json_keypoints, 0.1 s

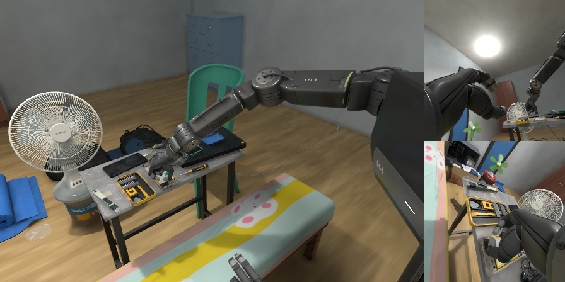R 678 -269 32, 0 0 -100, 100 -1 0, 4, tips 14 27 90, 15 51 92, 5 36 62, -8 34 55, -18 33 50. L 399 81 110, 54 -82 -19, -42 -7 -90, 40, tips 13 -13 104, 20 -66 105, 5 -66 105, -9 -34 56, -18 -33 50. Camera 416 414 602, 11 -86 -50, -99 -12 0
{"right": {"points": [678.6, -269.4, 151.8, 666.7, -269.1, 31.8, 690.2, -269.3, 31.7], "thumb": [14.4, 27.5, 90.3], "index": [15.1, 50.9, 91.6], "middle": [5.1, 36.4, 62.2], "ring": [-8.3, 33.9, 55.4], "little": [-17.9, 32.7, 50.2]}, "left": {"points": [333.5, 179.1, 133.5, 386.0, 79.1, 82.9, 411.6, 83.1, 137.4], "thumb": [12.6, -12.9, 104.5], "index": [20.0, -66.1, 105.0], "middle": [5.0, -65.7, 105.4], "ring": [-8.5, -33.6, 55.6], "little": [-18.1, -33.0, 50.0]}}

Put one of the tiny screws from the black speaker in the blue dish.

{"right": {"points": [678.2, -270.2, 142.4, 666.4, -270.0, 22.4, 689.7, -270.1, 22.4], "thumb": [14.3, 27.7, 90.3], "middle": [5.1, 36.4, 62.3], "ring": [-8.4, 33.9, 55.9], "little": [-17.7, 32.7, 50.6]}, "left": {"points": [333.6, 179.1, 133.5, 386.1, 79.2, 82.8, 411.7, 83.2, 137.3], "thumb": [12.7, -12.9, 104.5], "index": [20.0, -66.4, 105.5], "middle": [5.0, -65.8, 105.5], "ring": [-8.6, -34.0, 55.0], "little": [-17.9, -33.0, 50.0]}}
